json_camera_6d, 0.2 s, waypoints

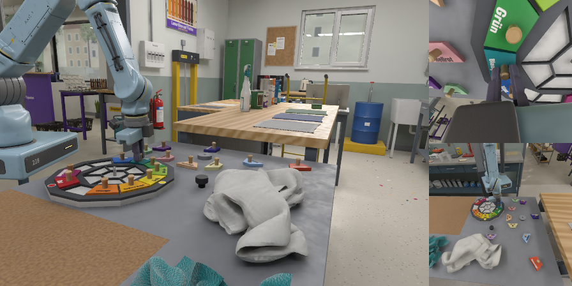R -219 34 809, 2 95 30, -26 30 -92, 14. Base. Camera 268, 3 -97 -23
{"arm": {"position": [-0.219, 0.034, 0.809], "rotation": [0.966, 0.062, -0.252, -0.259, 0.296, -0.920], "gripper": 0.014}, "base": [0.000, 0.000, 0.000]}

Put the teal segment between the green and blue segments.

{"arm": {"position": [-0.217, 0.036, 0.810], "rotation": [0.966, 0.072, -0.248, -0.259, 0.249, -0.933], "gripper": 0.010}, "base": [0.000, 0.000, 0.000]}
